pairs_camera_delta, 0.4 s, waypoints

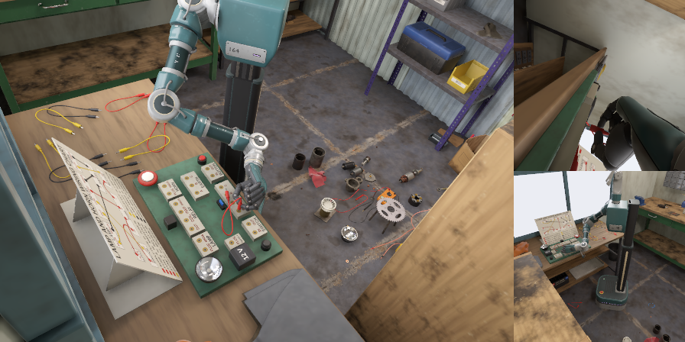R -56 109 1163, -67 66 -34, 74 52 -44, 0, tips 17 35 106, 19 56 108, 6 46 62, -10 43 56, -22 42 50. Base. Camera 1791, 14 -66 -74

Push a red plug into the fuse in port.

position x=-1 y=+1 z=+1 rotation rx=+0.2 ry=+0.0 rz=+0.1 grip=-1 thumb thumb_x=+2 thumb_y=+12 thumb_z=-7 index index_x=+3 index_y=-12 index_z=-8 middle middle_x=+0 middle_y=+0 middle_z=+0 ring ring_x=+0 ring_y=+0 ring_z=+0 little little_x=+1 little_y=+0 little_z=+0
